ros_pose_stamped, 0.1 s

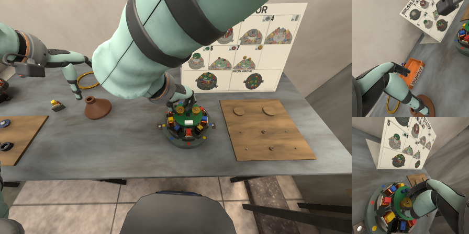R 426 11 948, 0 0 -100, 49 -87 0, 23, tips 13 22 104, 20 57 105, 5 57 105. L 463 268 1003, 0 0 -100, -97 26 0, 81, tips 13 10 103, 18 -89 104, 3 -90 105. Base. Head 3 41. Camera 213 7 1233, 54 4 -84, 6 -100 -1
right_pose: {position: {x: 0.4259, y: 0.0106, z: 0.9485}, orientation: {x: -0.968, y: -0.252, z: 0.001, w: 0.000}}
right_gripper: {position: 0.0230}
right_thumb: {thumb_x: 0.0130, thumb_y: 0.0215, thumb_z: 0.1045}
right_index: {index_x: 0.0203, index_y: 0.0571, index_z: 0.1052}
right_middle: {middle_x: 0.0055, middle_y: 0.0571, middle_z: 0.1052}
left_pose: {position: {x: 0.4630, y: 0.2679, z: 1.0034}, orientation: {x: 0.610, y: -0.792, z: 0.000, w: 0.002}}
left_gripper: {position: 0.0806}
left_thumb: {thumb_x: 0.0128, thumb_y: 0.0104, thumb_z: 0.1033}
left_index: {index_x: 0.0178, index_y: -0.0891, index_z: 0.1042}
left_middle: {middle_x: 0.0034, middle_y: -0.0896, middle_z: 0.1052}
base: {forward: 0.0000, left: 0.0000, turn_left: 0.000}
head: {pan: 0.059, tilt: 0.721}

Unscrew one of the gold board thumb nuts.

right_pose: {position: {x: 0.4258, y: 0.0100, z: 0.9488}, orientation: {x: -0.967, y: -0.256, z: 0.002, w: 0.000}}
right_gripper: {position: 0.0163}
right_thumb: {thumb_x: 0.0130, thumb_y: 0.0227, thumb_z: 0.1045}
right_index: {index_x: 0.0202, index_y: 0.0527, index_z: 0.1052}
right_middle: {middle_x: 0.0055, middle_y: 0.0522, middle_z: 0.1052}
left_pose: {position: {x: 0.4629, y: 0.2680, z: 1.0035}, orientation: {x: 0.610, y: -0.792, z: -0.001, w: 0.002}}
head: {pan: 0.059, tilt: 0.722}
